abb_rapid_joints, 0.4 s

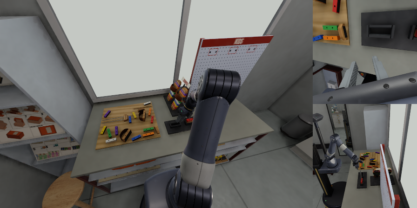R joints 27 39 88 19 65 -55, 459 -130 169, -3 35 -94, 31 -89 -34, 36. Torso joints 530. Base. Head -12 43. Camera 22 136 781, 72 -15 -68, -20 -98 0
MoveAbsJ [27.2,39.0,88.4,19.1,64.8,-55.3], vmax, fine, tool0;
g_MoveTo 36.3;
Set_torso [530.0];
Set_base [0.0,0.0,0.0];
Set_head [-11.7,42.9];

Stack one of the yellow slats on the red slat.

MoveAbsJ [11.9,38.5,88.8,15.7,62.1,-37.1], vmax, fine, tool0;
Set_base [-0.1,0.0,0.0];
